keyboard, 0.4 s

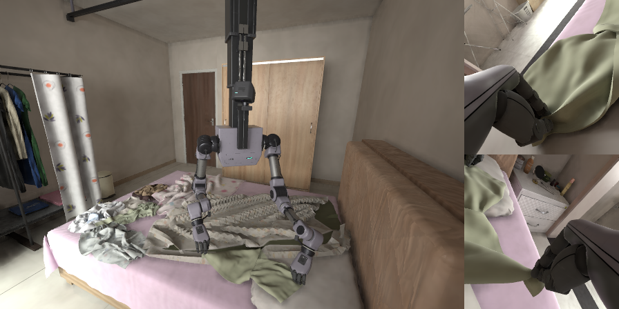R -130 754 865, 9 99 -7, 42 -10 -90, 0, tips 10 45 121, 20 41 122, 5 51 128, -11 47 122, -28 49 110. L 317 825 759, 0 100 0, 75 0 66, 0, tips 16 -34 123, 20 -47 125, 5 -45 125, -11 -47 122, -28 -49 109. Base. Camera 1380, 0 25 97, 100 -1 0

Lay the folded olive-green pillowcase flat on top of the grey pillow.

L> d2 r11 w1 q1 j1 thumb 0 -3 -1 index 0 1 -1
